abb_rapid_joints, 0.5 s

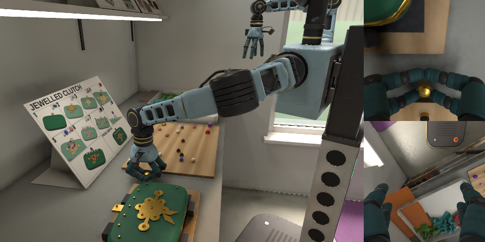R joints -1 140 24 114 -36 85 123, 365 -248 327, 0 0 -100, 0 100 0, 112, tips 19 -66 131, 19 66 131, -19 66 131, -19 -66 131. L joints 66 95 -88 97 -91 68 31, 359 528 -2, 0 0 -100, 88 47 0, 0, tips 19 6 110, 19 -8 109, -19 -15 109, -19 16 109. Torso joints 626. Base. Camera -167 1001 476, 58 -73 -36, -78 -62 0
T_ROB_R: MoveAbsJ [-0.9,140.3,24.1,114.0,-36.2,84.9,123.3], vmax, fine, tool0;
T_ROB_R: g_MoveTo 111.7;
T_ROB_R: Set_thumb [18.6,-65.8,131.2];
T_ROB_R: Set_index [18.6,65.7,131.2];
T_ROB_R: Set_middle [-18.6,65.7,131.2];
T_ROB_R: Set_ring [-18.6,-65.7,131.2];
T_ROB_L: MoveAbsJ [65.8,94.9,-87.7,97.1,-90.5,68.0,30.6], vmax, fine, tool0;
T_ROB_L: g_MoveTo 0.0;
T_ROB_L: Set_thumb [18.6,6.2,109.5];
T_ROB_L: Set_index [18.6,-7.7,109.4];
T_ROB_L: Set_middle [-18.6,-15.3,109.2];
T_ROB_L: Set_ring [-18.6,16.2,108.9];
Set_torso [626.0];
Set_base [0.0,0.0,0.0];

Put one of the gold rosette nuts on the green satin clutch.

T_ROB_L: MoveAbsJ [66.1,95.2,-87.3,97.4,-90.5,68.7,30.6], vmax, fine, tool0;
T_ROB_L: g_MoveTo 0.2;
T_ROB_L: Set_thumb [18.6,3.6,107.4];
T_ROB_L: Set_index [18.6,-4.4,106.6];
T_ROB_L: Set_middle [-18.6,-10.3,107.2];
T_ROB_L: Set_ring [-18.6,10.3,106.4];
Set_base [-0.1,0.1,0.0];
